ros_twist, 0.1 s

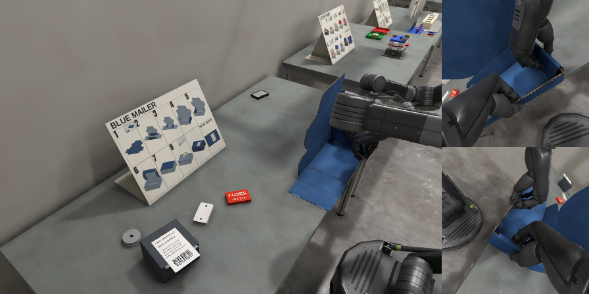R 384 -117 831, 1 -14 -99, -4 99 -14, 15, tips 12 33 125, 23 64 128, 3 63 124, -13 61 121, -27 63 110. L 321 -4 838, -12 -1 -99, -99 -3 12, 0, tips 15 -37 125, 21 -51 126, 4 -52 126, -12 -53 122, -28 -51 109. Base. Camera 198 1049 1550, 48 -64 -60, -79 -61 1

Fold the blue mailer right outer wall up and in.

right_twist: {linear: {x: 0.000, y: 0.000, z: 0.000}, angular: {x: 0.00, y: 0.00, z: 0.00}}
right_gripper: {position: 0.001}
right_thumb: {thumb_x: 0.000, thumb_y: 0.000, thumb_z: 0.000}
right_index: {index_x: 0.000, index_y: 0.000, index_z: 0.000}
right_middle: {middle_x: 0.000, middle_y: 0.000, middle_z: 0.000}
right_ring: {ring_x: 0.000, ring_y: 0.000, ring_z: 0.000}
right_little: {little_x: 0.000, little_y: 0.000, little_z: 0.000}
left_twist: {linear: {x: 0.009, y: 0.001, z: 0.001}, angular: {x: 0.00, y: 0.00, z: 0.00}}
left_gripper: {position: 0.000}
left_thumb: {thumb_x: 0.015, thumb_y: -0.068, thumb_z: -0.047}
left_index: {index_x: -0.005, index_y: 0.039, index_z: -0.018}
left_middle: {middle_x: 0.000, middle_y: 0.016, middle_z: -0.010}
left_ring: {ring_x: 0.004, ring_y: 0.010, ring_z: -0.008}
left_little: {little_x: 0.000, little_y: 0.000, little_z: 0.000}
cmd_vel: {linear: {x: 0.000, y: 0.000}, angular: {z: 0.00}}
